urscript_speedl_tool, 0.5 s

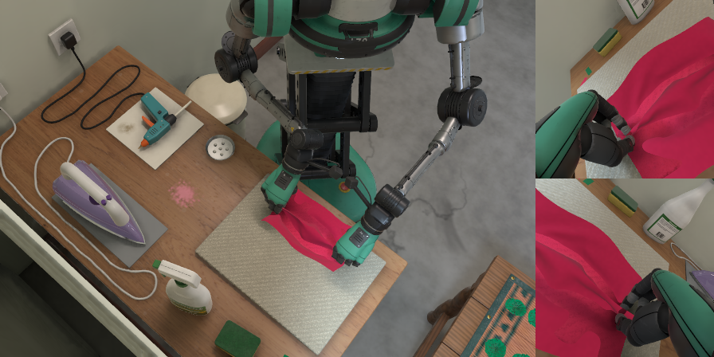R 93 1231 527, -1 100 -1, -59 -1 -80, 0, tips 16 40 121, 17 54 123, 6 44 66, -9 40 59, -21 40 53. L 247 1231 398, -1 100 -1, 70 2 71, 0, tips 16 -40 122, 17 -54 124, 7 -43 66, -9 -40 58, -21 -41 53. Camera 1260, 4 90 44, 100 -5 0

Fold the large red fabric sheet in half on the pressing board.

speedl(in_tool([0.000, -0.001, -0.002, 0.00, 0.00, 0.00]), a=5) # right
rq_move(255) # right
set_thumb([0.001, 0.008, -0.002]) # right
set_index([0.001, -0.008, -0.003]) # right
set_middle([0.000, 0.000, 0.002]) # right
set_ring([-0.001, 0.004, 0.001]) # right
set_little([-0.001, 0.001, 0.003]) # right
speedl(in_tool([0.000, 0.000, -0.002, 0.00, 0.00, 0.00]), a=5) # left
rq_move(255) # left
set_thumb([0.000, -0.007, -0.002]) # left
set_index([0.001, 0.007, -0.002]) # left
set_middle([-0.002, -0.001, 0.012]) # left
set_ring([0.000, 0.000, 0.010]) # left
set_little([-0.001, 0.002, 0.008]) # left
